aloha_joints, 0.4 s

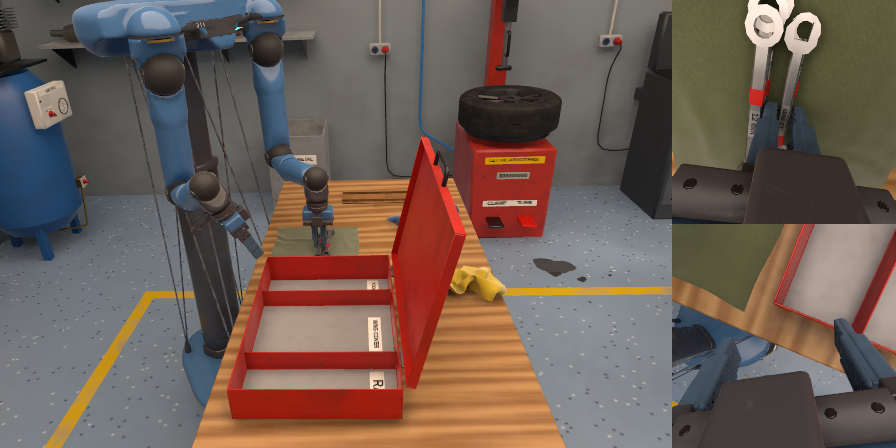R joints 28 -14 133 29 -115 -77, 343 -243 144, 21 39 -90, 88 -47 0, 94. L joints -31 -2 103 0 -101 -30, 376 39 23, 0 0 -100, -87 -49 0, 15. Torso joints 772. Base. Camera 1235 -1149 834, -49 74 -45, 84 54 -4
[-0.538, -0.031, 1.791, -0.002, -1.759, -0.520, 0.16, 0.486, -0.246, 2.315, 0.510, -2.010, -1.338, 1.00, 0.772, 0.000, 0.000, 0.000]

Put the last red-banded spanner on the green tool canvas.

[-0.528, -0.029, 1.835, -0.002, -1.805, -0.530, 0.16, 0.486, -0.246, 2.315, 0.510, -2.010, -1.338, 1.00, 0.772, 0.000, 0.000, 0.000]
